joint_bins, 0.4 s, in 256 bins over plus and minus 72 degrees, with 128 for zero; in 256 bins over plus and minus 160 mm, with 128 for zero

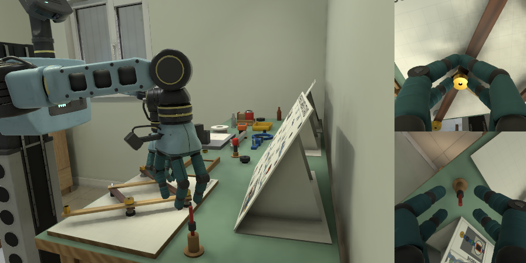R joints 87 42 -81 53 -97 94 56, 600 -374 113, 0 0 -100, -70 71 0, 35, tips 19 -26 131, 19 26 131, -19 26 131, -19 -27 131. L joints 81 -7 -89 61 -99 87 -44, 476 -102 42, 1 0 -100, -39 -92 0, 0, tips 19 4 130, 19 -6 131, -19 -16 130, -19 17 130. Torso joints 629. Base. Camera 743 -838 326, -22 96 -20, 98 21 -5

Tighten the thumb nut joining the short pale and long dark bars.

128 128 128 128 128 128 128 80 128 128 128 128 128 128 128 128 128 128 128 128 128 127 127 127 129 128 110 1 128 128 128 128 128 128 128 128 128 128 128 128 128 128 128 128
